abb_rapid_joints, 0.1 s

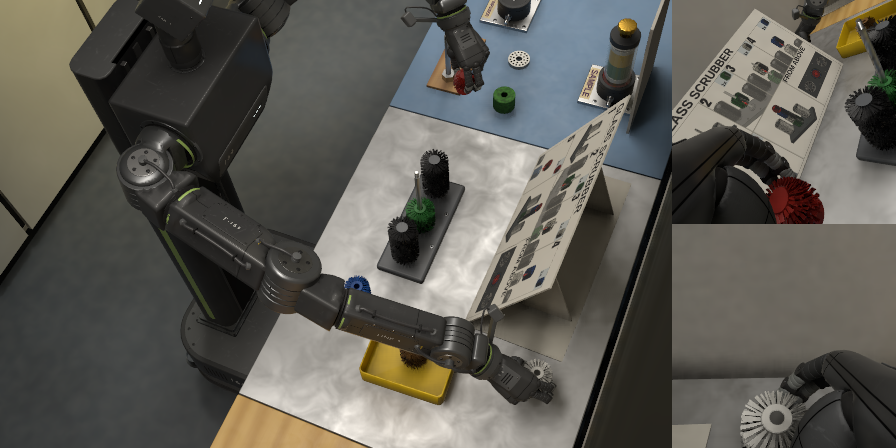R joints 81 17 -114 30 104 -21 54, 779 -193 43, 25 48 -84, 89 -45 0, 46, tips 13 8 104, 20 67 105, 5 67 105, -8 33 49, -18 33 45. L joints 126 78 -123 119 96 -52 3, 468 277 202, 0 0 -100, -80 60 0, 34, tips 11 -14 104, 20 -61 105, 4 -61 105, -9 -36 47, -18 -35 42. Torso joints 740. Base. Camera 889 -799 1555, -32 43 -84, 90 42 -13
T_ROB_R: MoveAbsJ [80.8,16.6,-113.8,29.8,103.8,-21.3,53.7], vmax, fine, tool0;
T_ROB_R: g_MoveTo 46.3;
T_ROB_R: Set_thumb [12.7,8.4,104.4];
T_ROB_R: Set_index [20.1,67.1,105.3];
T_ROB_R: Set_middle [5.0,67.3,105.3];
T_ROB_R: Set_ring [-7.8,33.2,49.2];
T_ROB_R: Set_little [-17.7,33.2,44.6];
T_ROB_L: MoveAbsJ [126.5,78.0,-122.6,119.2,95.9,-52.3,3.0], vmax, fine, tool0;
T_ROB_L: g_MoveTo 33.9;
T_ROB_L: Set_thumb [11.5,-14.4,104.1];
T_ROB_L: Set_index [19.8,-61.0,105.2];
T_ROB_L: Set_middle [4.4,-60.9,105.2];
T_ROB_L: Set_ring [-8.6,-36.2,46.8];
T_ROB_L: Set_little [-18.2,-35.1,42.4];
Set_torso [739.8];
Set_base [0.0,0.0,0.0];

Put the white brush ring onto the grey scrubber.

T_ROB_R: MoveAbsJ [81.4,17.2,-114.5,31.0,103.2,-21.2,55.0], vmax, fine, tool0;
T_ROB_R: g_MoveTo 31.7;
T_ROB_R: Set_thumb [14.5,33.5,100.3];
T_ROB_R: Set_index [18.8,53.6,103.3];
T_ROB_R: Set_middle [4.4,54.7,102.3];
T_ROB_R: Set_ring [-7.9,33.3,48.6];
T_ROB_R: Set_little [-17.7,33.2,43.9];
T_ROB_L: g_MoveTo 19.1;
T_ROB_L: Set_thumb [13.4,-41.4,96.2];
T_ROB_L: Set_index [18.5,-49.0,102.3];
T_ROB_L: Set_middle [4.8,-47.7,100.9];
T_ROB_L: Set_ring [-8.7,-36.4,46.5];
T_ROB_L: Set_little [-17.8,-34.7,42.7];
Set_base [0.1,0.1,0.0];
